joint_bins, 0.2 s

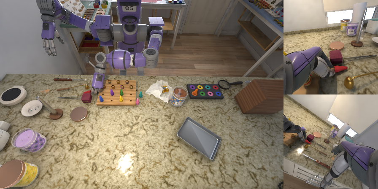R joints 110 119 -36 121 109 -86 18, 297 -437 207, 0 0 -100, 99 -12 0, 96, tips 15 -12 123, 21 106 124, 4 106 125, -13 107 122. L joints 125 -8 -92 91 48 -79 123, 493 -252 19, 8 -45 -89, -99 -16 0, 0, tips 14 -36 124, 16 -55 126, 6 -44 66, -10 -41 58. Torso joints 331. Base. Camera 1003 16 694, -57 6 -82, 5 100 4

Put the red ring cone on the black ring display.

128 128 128 128 128 128 128 255 128 128 128 128 128 128 128 128 128 128 128 128 134 129 136 130 135 122 123 0 128 128 128 128 128 128 128 128 126 128 127 126 128 128 128 128
